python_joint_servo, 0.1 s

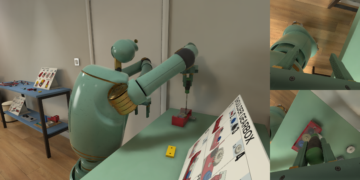R joints 141 7 -104 65 -96 116 107, 591 -32 217, 1 1 -100, 100 -2 1, 29. L joints 132 12 -103 138 124 -81 3, 308 36 30, -1 1 -100, 63 -78 -1, 75. Torso joints 148. Base. Camera 12 -831 399, 27 94 -22, 96 -28 -2
right.servo_j([2.458, 0.127, -1.823, 1.129, -1.675, 2.023, 1.872])
right.gripper.move(0.029)
left.servo_j([2.303, 0.211, -1.796, 2.404, 2.168, -1.421, 0.050])
left.gripper.move(0.075)
torso.move(0.148)
base.move(0.000, 0.000, 0.000)

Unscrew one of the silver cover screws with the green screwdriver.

right.servo_j([2.459, 0.124, -1.837, 1.131, -1.662, 2.014, 1.397])
right.gripper.move(0.020)
left.servo_j([2.302, 0.212, -1.796, 2.402, 2.169, -1.422, 0.048])
